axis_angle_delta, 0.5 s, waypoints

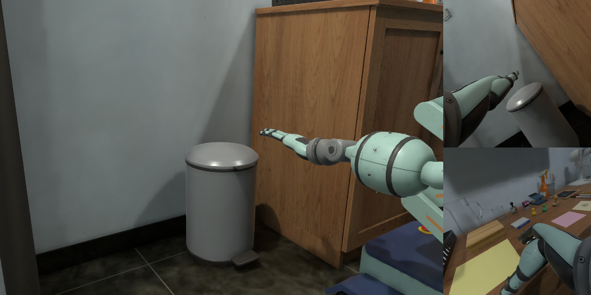R 447 -464 914, 55 51 -66, 67 -74 -1, 96, tips 15 -12 123, 21 106 124, 4 106 125, -13 107 122. L 491 285 404, 61 -2 -79, -79 1 -61, 28, tips 56 -104 74, 26 -140 101, 5 -154 102, -18 -145 97. Camera -208 974 720, 79 -54 -27, -56 -83 2

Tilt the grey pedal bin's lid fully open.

right position: 0.0 0.0 0.0; rotation: 0.25 -0.86 0.44 0.1
left position: 2.4 0.3 -11.5; rotation: 0.23 0.97 -0.04 1.0; gripper: 2.8; thumb: 0.0 0.0 0.0; index: 0.0 -0.3 -0.3
